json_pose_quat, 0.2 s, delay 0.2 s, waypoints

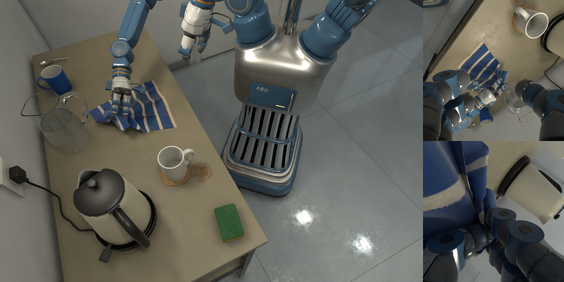R 507 -469 896, 87 31 -39, 13 62 77, 0, tips 0 -10 113, 18 2 116, -18 2 116. L 423 -209 1146, 20 -24 -95, 98 3 20, 46, tips 0 35 116, 16 -34 117, -15 -33 118. Camera 951 52 1584, -51 -22 -83, -33 94 -4
{"right": {"position": [0.507, -0.469, 0.896], "rotation": [0.435, 0.268, 0.789, 0.342], "gripper": 0.000, "thumb": [0.000, -0.010, 0.113], "index": [0.018, 0.002, 0.116], "middle": [-0.018, 0.002, 0.116]}, "left": {"position": [0.423, -0.209, 1.146], "rotation": [0.158, 0.696, 0.701, -0.014], "gripper": 0.046, "thumb": [0.000, 0.035, 0.116], "index": [0.016, -0.034, 0.117], "middle": [-0.015, -0.033, 0.118]}}

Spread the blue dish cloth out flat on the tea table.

{"right": {"position": [0.508, -0.469, 0.896], "rotation": [0.472, 0.160, 0.822, 0.277], "thumb": [0.000, -0.003, 0.108], "index": [0.015, -0.007, 0.111], "middle": [-0.016, -0.006, 0.111]}, "left": {"rotation": [0.160, 0.696, 0.700, -0.014], "gripper": 0.045, "thumb": [0.000, 0.035, 0.115]}}
